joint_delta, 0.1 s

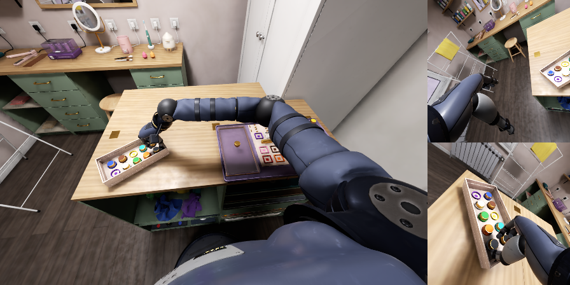R joints 75 19 -86 87 70 -52 10, 554 64 41, 1 0 -100, 50 87 1, 16, tips 13 25 125, 15 68 125, 7 45 63, -10 42 57, -22 42 51. L joints 86 96 -47 126 87 -94 44, 381 421 309, 0 0 -100, -97 -26 0, 96, tips 15 12 123, 21 -106 124, 4 -106 125, -13 -107 122, -28 -104 102. Torso joints 687. Camera 121 -28 533, 58 -23 -78, -37 -93 0

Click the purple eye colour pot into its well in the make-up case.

R519517515526520477498502t501498500i500500500m500499505r500499504l501498502 L500500500501500499501500
